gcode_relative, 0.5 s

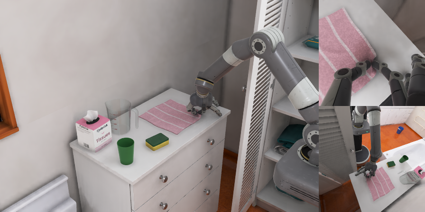R 718 -155 845, 34 -33 -88, -66 -75 3, 0, tips 0 -15 176, 30 111 168, 0 9 178, -30 111 168. Camera -212 1216 1816, 57 -65 -49, -76 -66 -1

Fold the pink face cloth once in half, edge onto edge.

G91 G1 X9.1 Y9.2 Z21.1 A-0.3 B-0.6 C3.4 S0.0
M100 (index) 0.0 -9.3 5.0
M100 (ring) 0.0 -9.7 6.5
